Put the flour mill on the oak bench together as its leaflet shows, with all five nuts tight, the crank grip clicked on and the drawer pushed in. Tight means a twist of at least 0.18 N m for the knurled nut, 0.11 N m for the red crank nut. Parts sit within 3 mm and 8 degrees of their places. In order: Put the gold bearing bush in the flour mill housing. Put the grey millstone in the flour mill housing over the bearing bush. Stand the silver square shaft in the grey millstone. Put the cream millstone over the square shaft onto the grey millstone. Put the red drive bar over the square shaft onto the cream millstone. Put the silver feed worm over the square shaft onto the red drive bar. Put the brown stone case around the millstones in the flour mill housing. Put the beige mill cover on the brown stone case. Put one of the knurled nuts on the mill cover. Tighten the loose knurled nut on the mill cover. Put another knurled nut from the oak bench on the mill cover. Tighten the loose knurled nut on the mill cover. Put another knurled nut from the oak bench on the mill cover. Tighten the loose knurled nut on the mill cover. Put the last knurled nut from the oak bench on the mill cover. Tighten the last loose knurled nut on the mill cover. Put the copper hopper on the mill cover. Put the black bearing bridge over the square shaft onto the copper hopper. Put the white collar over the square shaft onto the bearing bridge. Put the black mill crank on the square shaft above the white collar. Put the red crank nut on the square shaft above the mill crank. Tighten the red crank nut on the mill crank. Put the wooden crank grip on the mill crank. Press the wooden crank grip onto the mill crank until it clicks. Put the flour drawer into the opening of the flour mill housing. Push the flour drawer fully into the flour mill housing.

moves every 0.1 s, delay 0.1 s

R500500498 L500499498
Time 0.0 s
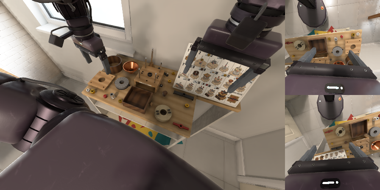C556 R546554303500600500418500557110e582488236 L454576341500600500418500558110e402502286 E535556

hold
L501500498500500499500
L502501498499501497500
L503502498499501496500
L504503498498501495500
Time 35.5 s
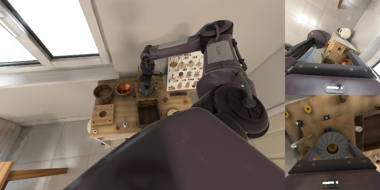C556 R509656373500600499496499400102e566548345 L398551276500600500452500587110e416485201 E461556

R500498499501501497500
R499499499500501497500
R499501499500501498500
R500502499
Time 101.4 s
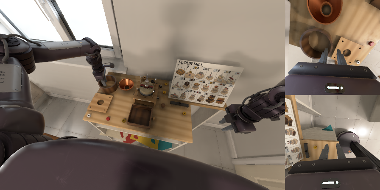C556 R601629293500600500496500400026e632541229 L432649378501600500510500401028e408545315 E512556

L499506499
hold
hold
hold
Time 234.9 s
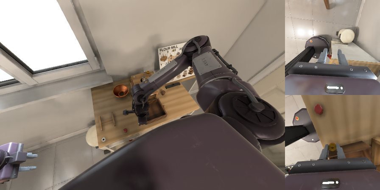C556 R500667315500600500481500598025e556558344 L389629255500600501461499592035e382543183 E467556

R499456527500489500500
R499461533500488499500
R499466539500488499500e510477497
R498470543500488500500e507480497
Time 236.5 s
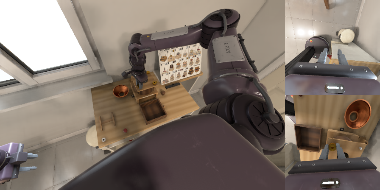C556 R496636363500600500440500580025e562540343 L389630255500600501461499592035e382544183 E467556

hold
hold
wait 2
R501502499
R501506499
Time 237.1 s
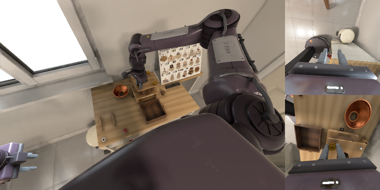C556 R496636362500600500440500580025e562540343 L389630255500600501461499592035e382544183 E467556

R501507499
R501505499
R501502499
hold
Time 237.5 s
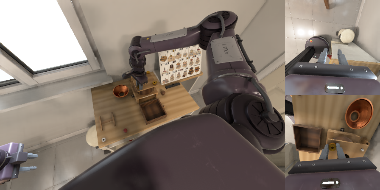C556 R496639362500600500440500580025e562541343 L389630255500600501461499592035e382544183 E467556

hold
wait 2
R501500499499522501500
R501500499499544501500e501504500
R501500500500551500500
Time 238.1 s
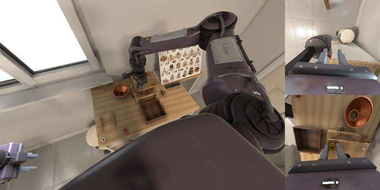C556 R496639362500600500452500588025e562542343 L389630255500600501461499592035e382544183 E467556

R501500500500552500500
R501500500500552500500
R501500501500551500500e499506501
R501500501500551500500e496498501
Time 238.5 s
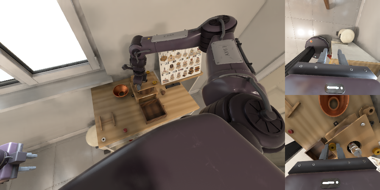C556 R496639362500600500529500596025e563544343 L388629255500600501461499592035e382543183 E467556

R501500501500552500500 Le499501502
R502500501500552500500e499504500
R502500501500552500500e498499500
R502500502499552500500e498497500
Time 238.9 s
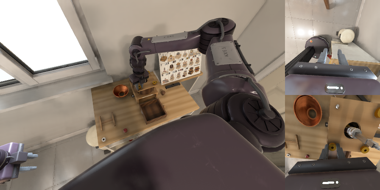C556 R496639362500600500589500546025e564545343 L389630255500600500461499592035e382544184 E467556

R503499502499552500500 Le499497502
R503499502500552500500e499499500
R503499501500551499500 Le499495504
R503499501500551499500
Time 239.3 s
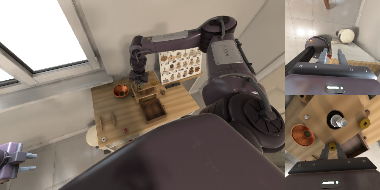C556 R496638362499600499591500460025e564543343 L389629255500600501461499592035e382543183 E467556

R504499501500552499500e498500501
R504499501500552499500e497499500
R504499501500552499500e497502501 Le500501504
R504499500500552499500e495499501
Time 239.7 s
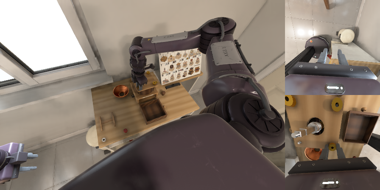C556 R496638362499600500535500406025e564544343 L389629254500600500461499592035e383543183 E467556

R504499500499551499500e495496501
R504499500499552499500e496502501
R504499499499552499500e497500501
R504499499499552499500e496499501 Le499499503
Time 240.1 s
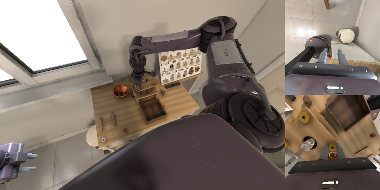C556 R496639362499600500467500406025e564544343 L389630254500600500461500592035e383543183 E467556

R504499499499551499500e498503501
R504499499499551500500e498507500
R503499498499549500514e499505500
R503499498499533500510 Le499500504
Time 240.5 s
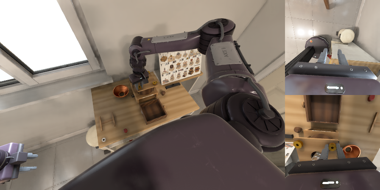C556 R496639362500600500409500458025e564545343 L389630254500600501461499592035e382543183 E467556

Re499502501
R502499499500484500500
R502501499500460500500
R500500500500450500500
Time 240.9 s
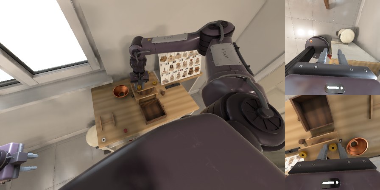C556 R496640362500600500406500467035e564547343 L389630255500600501461499592035e382544183 E467556

R500499500500448500500e495492501
R501499499500448500500 Le499503501
R501499498500448501500e494493500
R501499498500448501500
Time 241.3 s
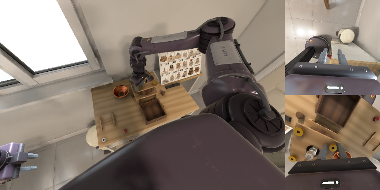C556 R496640362500600500449500414035e563544343 L389630255500600501461499592035e382544183 E467556

R501498500501448500500
R501500499501448500500e494490500
R501500499500448500500
R501499500500448500500
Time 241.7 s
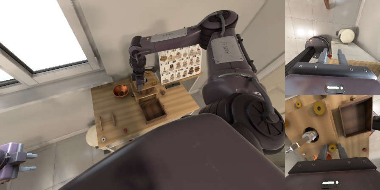C556 R496639362500600500527500404035e562539343 L389629254500600501461499592035e382544183 E467556

R501499499500448500500
R501499499500448501500e493492500
R501499500500448501500e497496500
R501500499500448501500
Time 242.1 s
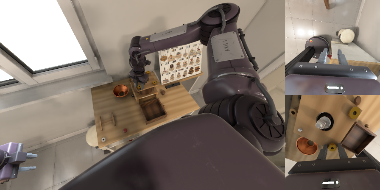C556 R496639362500600499588500453035e560536342 L389629255500600501461499592035e382544183 E467556

R502500499501448500500e497503501
R501499500501448500500
R501500499500449500500
R501499499500448501500e499501500
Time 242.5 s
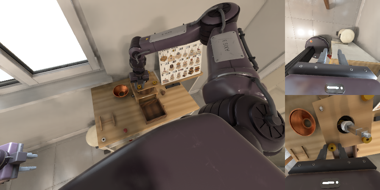C556 R496639362500600500595500531035e560536342 L389629255500600501461499592035e382544183 E467556

R501499499500448501500
R502499499500448500500e499504501
R501499500500448500500
R501500500500449501500
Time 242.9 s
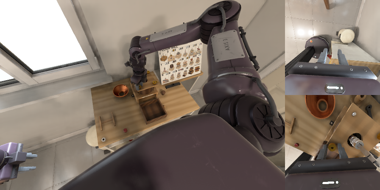C556 R496639362500600500543500590035e560536342 L389629255500600501461499592035e382544183 E467556

R501499499500448501500e499500500
R501499499501448500500
R501500499501451500476e499503501
R501499499500466500500
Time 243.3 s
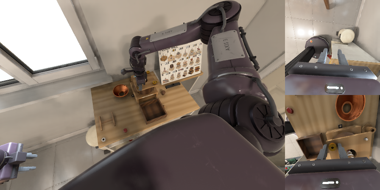C556 R497639362500600500466500594035e560535342 L389629254500600500461499592035e382544183 E467556

R502500499499484500500
R501499500500494500500
hold
hold
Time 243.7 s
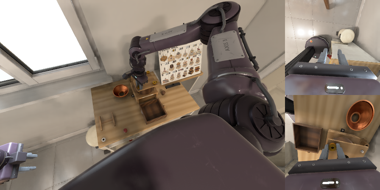C556 R496639362500600500437500577025e560536342 L389629254500600501461499592035e382544183 E467556

hold
hold
R501500499500523500500
R502500499500545500500
R501500499500551500500
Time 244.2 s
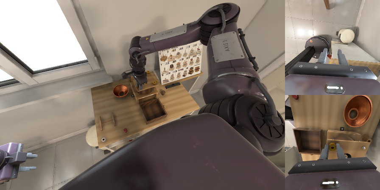C556 R496639362500600500457500590025e560536342 L389629254500600501461499592035e382544183 E467556

R501500499500552500500
R501500500500552500500
R501500500500552500500
R501500500500552500500
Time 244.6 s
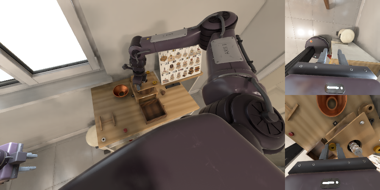C556 R496639362500600500535500594025e562541343 L389629255500600501461499592035e382544183 E467556

R502500500500552500500e500506501
R502500501500552500500
R502500501499552500500e499503500
R502500501500552500500e497499500 Le499502501
